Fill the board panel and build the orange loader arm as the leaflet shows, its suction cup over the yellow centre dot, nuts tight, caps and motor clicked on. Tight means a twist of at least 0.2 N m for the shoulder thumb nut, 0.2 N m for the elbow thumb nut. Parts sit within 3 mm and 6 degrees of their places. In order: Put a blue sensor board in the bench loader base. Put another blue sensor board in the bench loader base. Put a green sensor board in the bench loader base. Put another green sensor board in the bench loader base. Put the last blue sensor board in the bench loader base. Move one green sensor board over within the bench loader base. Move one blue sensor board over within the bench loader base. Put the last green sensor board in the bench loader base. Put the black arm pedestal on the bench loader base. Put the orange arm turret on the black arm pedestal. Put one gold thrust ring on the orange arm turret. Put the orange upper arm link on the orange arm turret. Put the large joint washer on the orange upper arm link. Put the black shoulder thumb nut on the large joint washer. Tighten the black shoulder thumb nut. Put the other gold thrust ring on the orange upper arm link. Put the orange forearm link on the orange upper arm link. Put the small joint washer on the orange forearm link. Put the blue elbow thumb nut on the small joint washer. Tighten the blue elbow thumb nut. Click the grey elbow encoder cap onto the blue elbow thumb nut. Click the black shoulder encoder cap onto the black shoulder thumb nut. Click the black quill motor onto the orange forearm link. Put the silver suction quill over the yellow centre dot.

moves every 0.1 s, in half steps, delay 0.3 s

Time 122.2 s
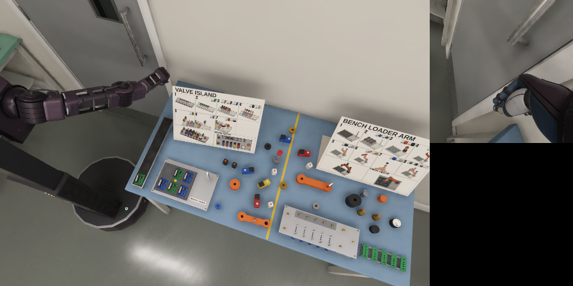C566 R419806480500600500467500594000t513534604i519542605m505543605r492533556l483533550e400730409

Rt501505499r500500498l500500498
Rr500501498l500501499
Ri500501500l500501499
Rt501505498i501501500m499499499l500501500
Rt500504499m499499500r500500501l500500501
hold
Rt501505498m500498499
Rt501504498i500501500
Rt501503499i500502500m500499499
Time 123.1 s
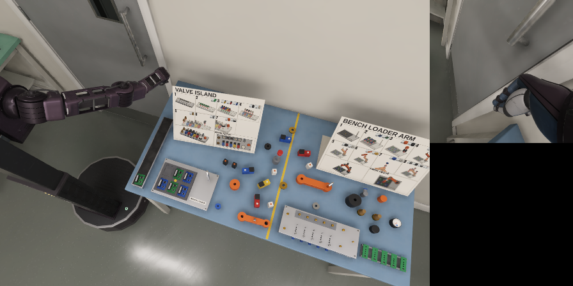C566 R419806480500600500467500594000t512534604i520540605m505541605r492534552l482533547e400730409

Rt500499500i501506501m500504500r500500501l500500501
Rt500492500i502512502m500510501r500500502
Rt500489500i501513501m500513501l500500501
Rt501491500i501514501m500511500r500500502l500500501
Ri500511500l500500501
Ri499505499l501499502
Rt500499500
hold
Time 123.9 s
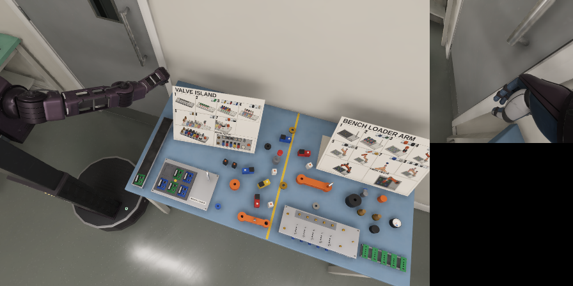C566 R419806480500600500467500594017t512524605i521553606m505555605r492534555l482533549e400730409

hold
R496492501
R494476502
R487460506
R465456521e525466492
R445460540e510468512
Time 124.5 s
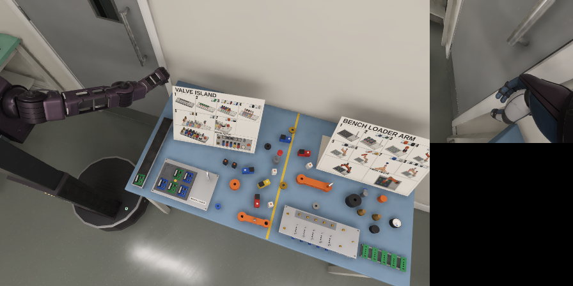C566 R419805480500600500467500594020t513523605i520556606m505556605r492534555l483532550e401729408

R432468550e496476526
R432476550e488484529
R439482546e485488532
R452486535
R461488524
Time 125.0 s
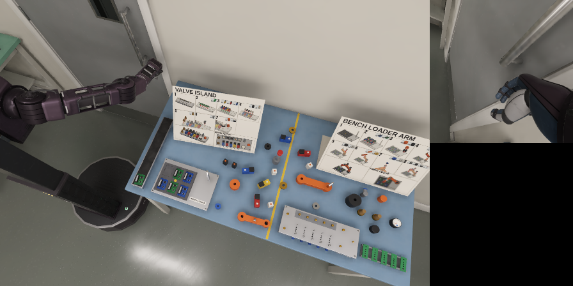C566 R408796488500600500467500594020t513523605i520556606m505556605r492534555l483532550e403722411

R459488525i501505500
Ri502507501
Ri503510501
Ri503513502
Ri503514502
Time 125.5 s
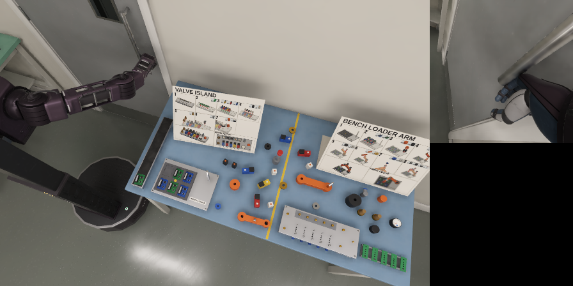C566 R404795492499600500469499595016t513523605i518548604m505556605r492534555l483532550e402721413

Ri504517502
Ri504518502
R461486522i504519502
Ri505519502
Ri505519501
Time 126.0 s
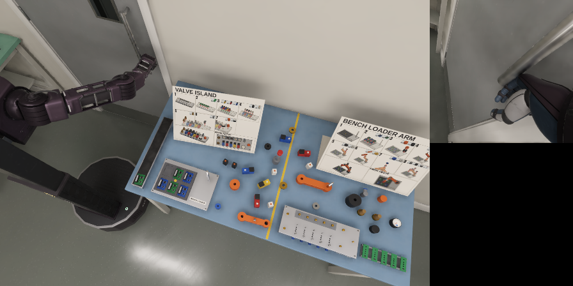C566 R404795493498600501469498595017t513523605i519548604m505556605r492534555l483532550e402722413

R468484512i505519501
R480480496i505519501
R494476479
R505474463
R510476445500494494500i503506499
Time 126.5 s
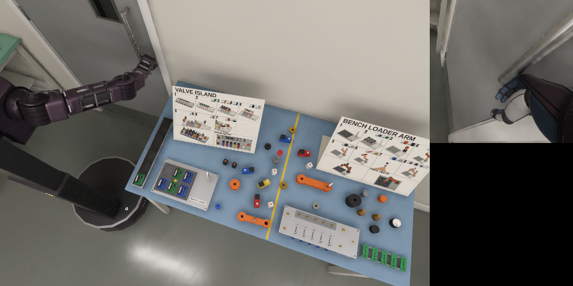C566 R404795492497600501469498595020t513523605i520555605m505556605r492534555l483532550e402722412

R509484428i502500499
R484494427499494498500i500495500e534472441
R446500433500492500500i497489500
R416504438500492500500i497489500
R407502441500492500500i497491500
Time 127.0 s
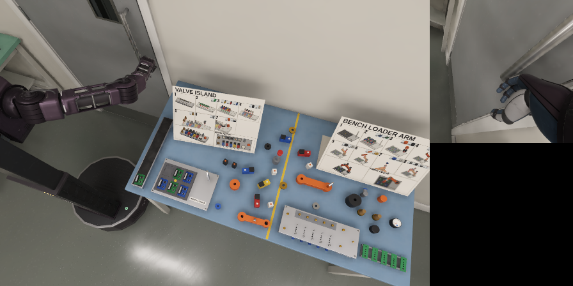C566 R405791480500600500466500594027t513523605i523568605m505556605r492534555l483532550e411715399

R404502439498492501500
R404502439498492501500
R404504439498492501500
R405502443500492500500
R405502443500492500500
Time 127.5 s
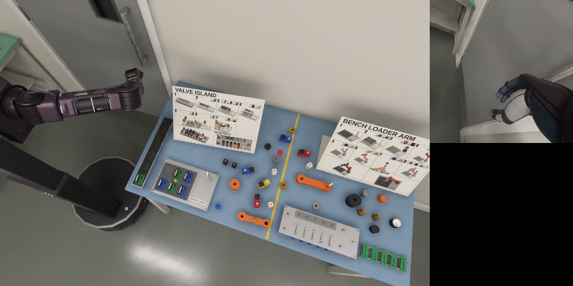C566 R387792466500600500460500592021t513523605i520556606m505556605r492534555l483532550e415712392

R405502443500492500500
R407504443500492500500
R410504444501494502500
R418504450501494502500
R431502458500494500500
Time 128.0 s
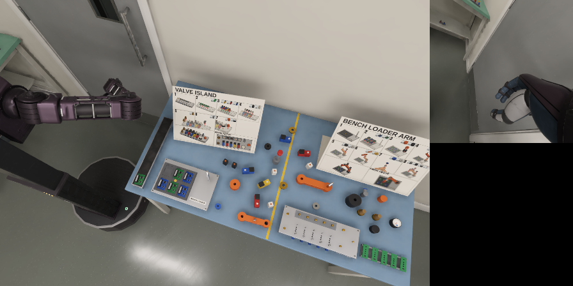C566 R361793449501600500453500588020t513523605i520555606m505556605r492534555l483532550e414721385

R446502468
R464502478
R480500489500498500500
R491500497
hold
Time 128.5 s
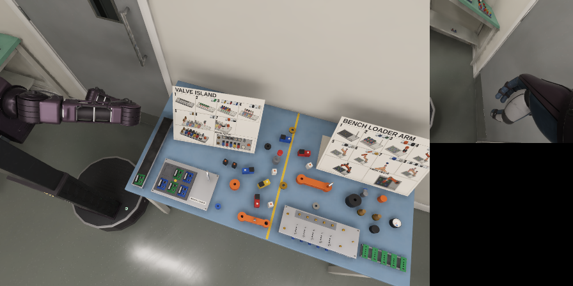C566 R344793439500600500450500586020t513523605i520555606m505556605r492534555l483532550e411728385

hold
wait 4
R498502501
hold
R498500501
hold
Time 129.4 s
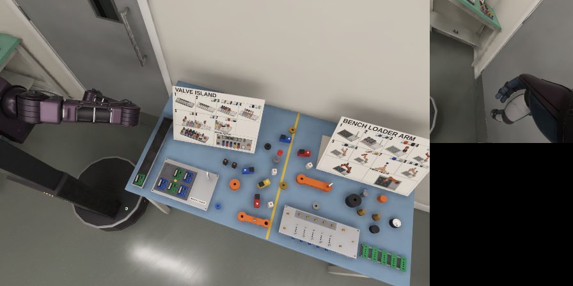C566 R342793437500600500449500586020t513523605i520555606m505556605r492534555l483532550e410730385

hold
B499500500
B493498503
B482495507
B470493512
B460490516
B452487519
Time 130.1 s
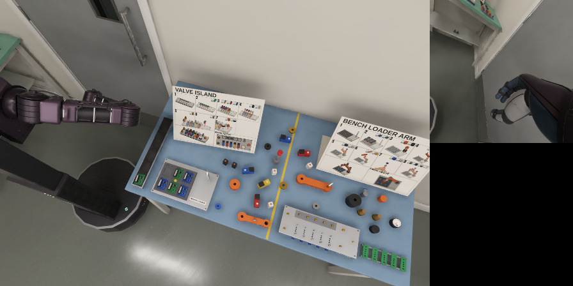C566 R342794436500600500449500586020t513523605i520555606m505556605r492534555l483532550e410730384

B445485521
B439484523
B437484525
B437483525
B438483525
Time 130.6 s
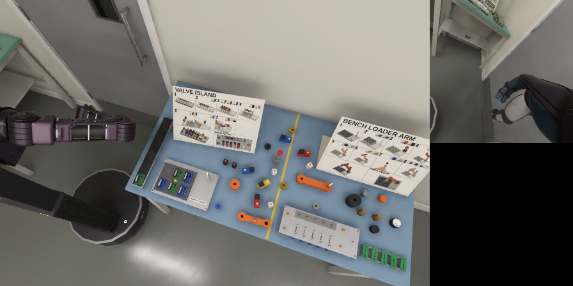C566 R336794409500600500442500582020t513523605i520555606m505556605r492534555l483532550e407730362

B442485523
B448487520
B455488517
B464490514
B474493511
